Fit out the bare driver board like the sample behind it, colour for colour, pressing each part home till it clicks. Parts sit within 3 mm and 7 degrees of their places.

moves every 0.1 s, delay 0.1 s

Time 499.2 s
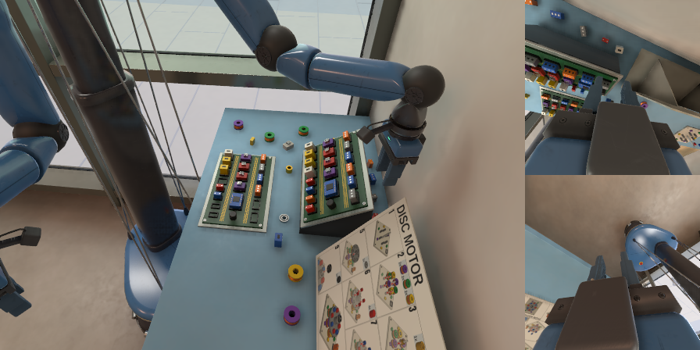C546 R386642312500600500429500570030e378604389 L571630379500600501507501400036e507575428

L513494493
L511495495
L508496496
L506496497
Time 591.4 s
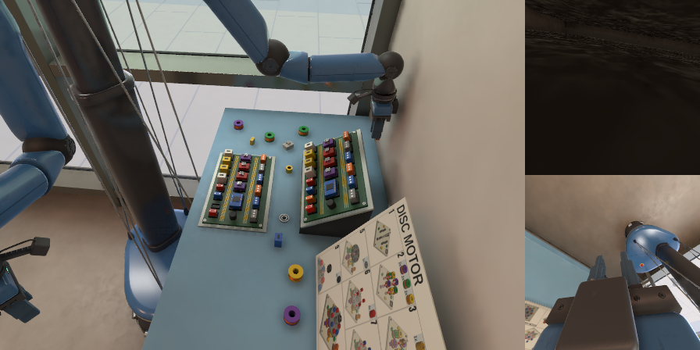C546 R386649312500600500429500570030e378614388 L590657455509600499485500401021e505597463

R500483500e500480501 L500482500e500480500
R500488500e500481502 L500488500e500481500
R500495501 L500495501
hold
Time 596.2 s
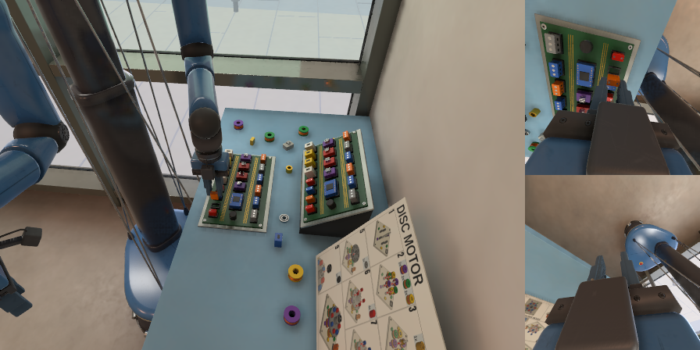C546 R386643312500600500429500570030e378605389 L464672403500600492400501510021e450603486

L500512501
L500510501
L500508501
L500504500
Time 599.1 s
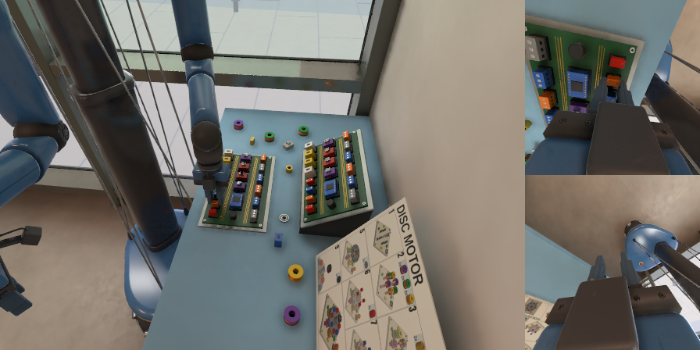C546 R386643313500600500429500570030e378605389 L464680403500600492401501511021e450603484

L500505499
L500504499
L500503499
L500502498
L500501498
L500500498
L500499499
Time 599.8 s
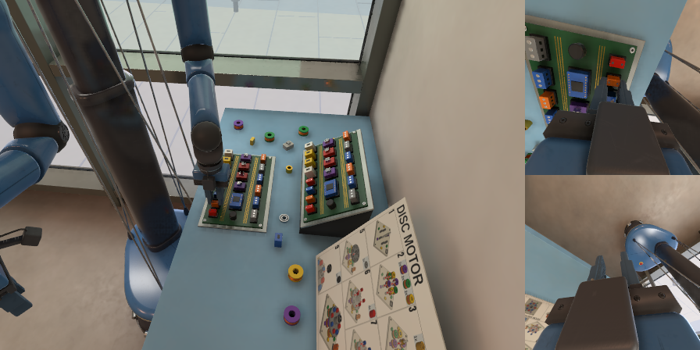C546 R386643312500600500429500570030e378605389 L464680403500600493401501511021e450604484

hold
hold
L500499499499500500514
L500499499499500500507
hold
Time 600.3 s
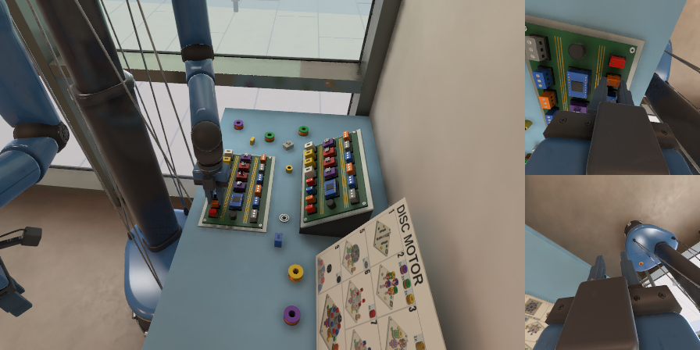C546 R386643312500600500429500570030e378605389 L464680403500600492401501511021e450603484

hold
hold
hold
hold
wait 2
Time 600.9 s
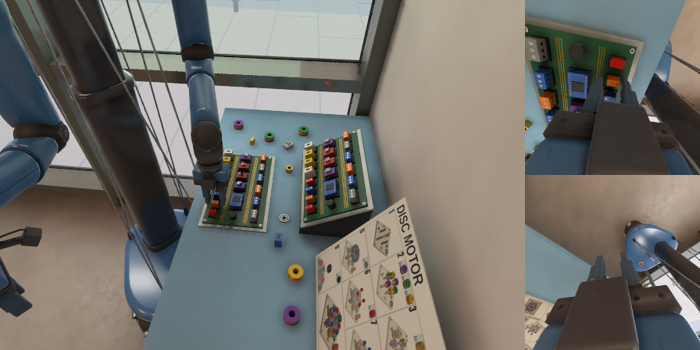C546 R386643312500600500429500570030e378605389 L464680403500600492401501511035e450603485

hold
hold
hold
L500496500500500500522
L500490500
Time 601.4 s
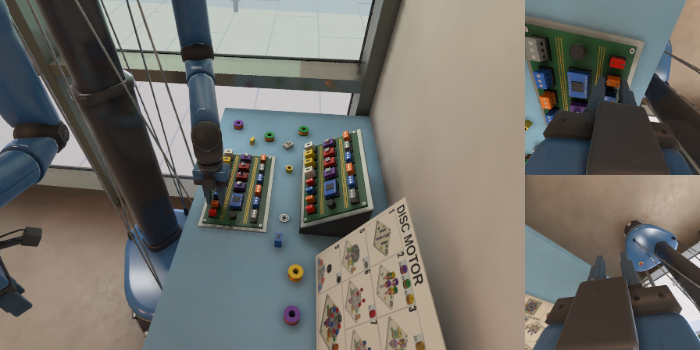C546 R386643312500600500429500570030e378605389 L464680403500600492401501511028e450603485

L500485500
L499480500
L499475499
L498471498
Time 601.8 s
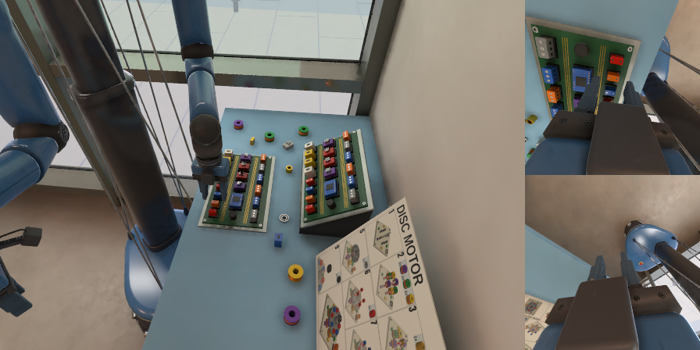C546 R386643312500600500429500570030e378605389 L464674403500600491401501511050e450603486

L495468493
L491467488
L485471481
L481478475
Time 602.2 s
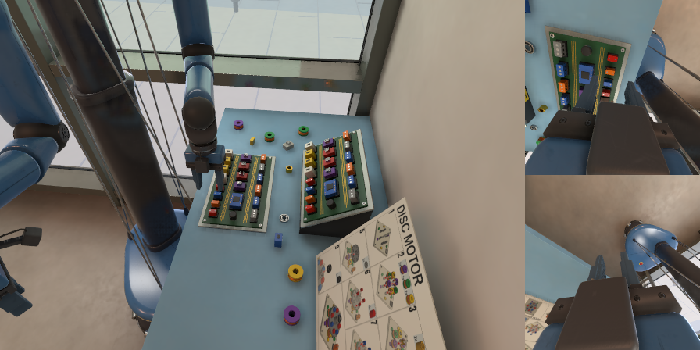C546 R386643312500600500429500570030e378605389 L461660400500600491401501511050e451604484

L478485472
L478489471
L480491473
L481492475
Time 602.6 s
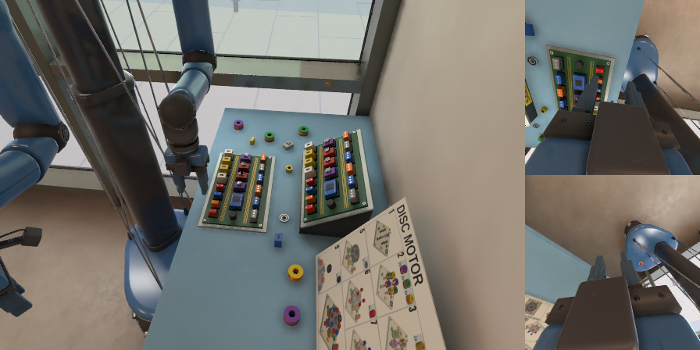C546 R386643312500600500429500570030e378605389 L452652388500600492401501511050e453605473

L483493478
L486493480
L488493483
L489494485
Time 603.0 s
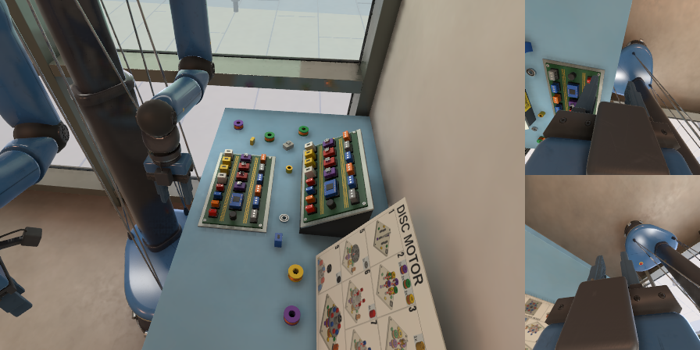C546 R386643312500600500429500570030e378605389 L445649378500600492401501511050e452605461

L490495487
L492496489
L494498492
L495499495
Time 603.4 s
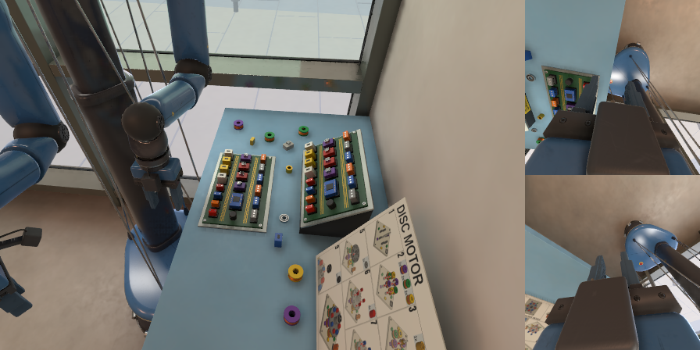C546 R386643312500600500429500570030e378605389 L441647372500600492401501511050e451604455

hold
hold
hold
L504501503
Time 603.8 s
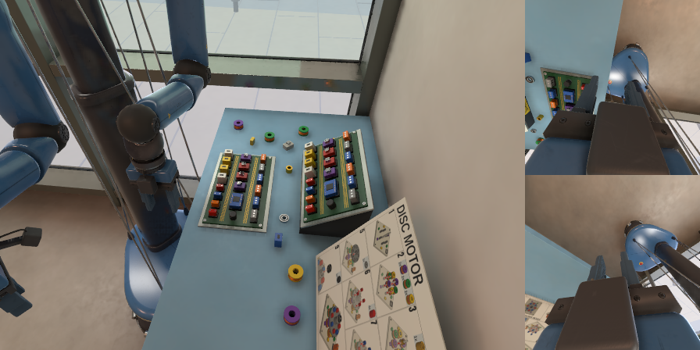C546 R386643312500600500429500570030e378605389 L439647371500600492401501511050e451604453

L507502507
L511503510
L515505513501500500500
L519507516
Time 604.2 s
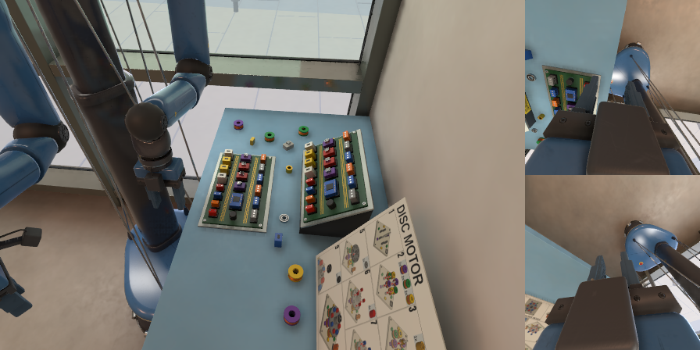C546 R386643312500600500429500570030e378605389 L443648374500600492401501511050e451604456

L522508518501500500500
L525509521502500500500
L528509524
L529509524502500500500
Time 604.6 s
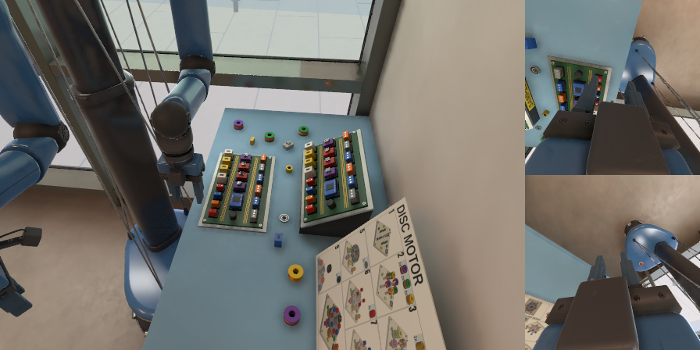C546 R386643312500600500429500570030e378605389 L453652383500600494401500511050e453605464

L529511525
L529512526502500499500
L529513526503500499500
L527515523
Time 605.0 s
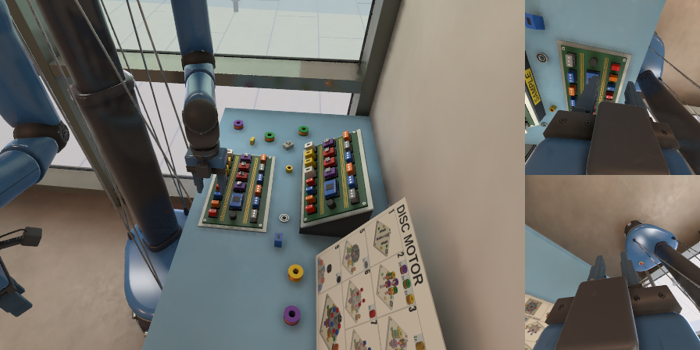C546 R386643312500600500429500570030e378605389 L466657394499600497401500512050e452605473

L524518520502500499500
L520520517
L517522514
L511523511501500500500
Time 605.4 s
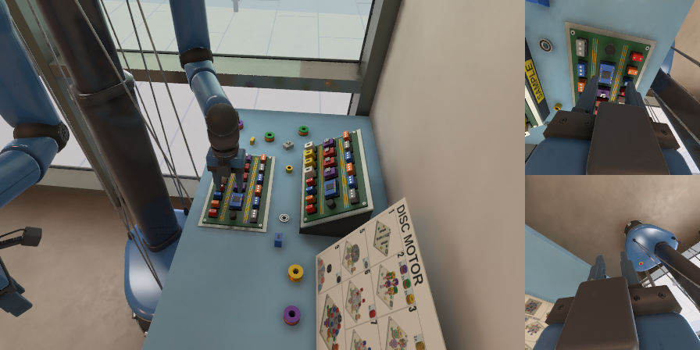C546 R386643312500600500429500570030e378605389 L476665402500600499401500512050e450604478

L505523507
L502521502
L501519500
L500516500
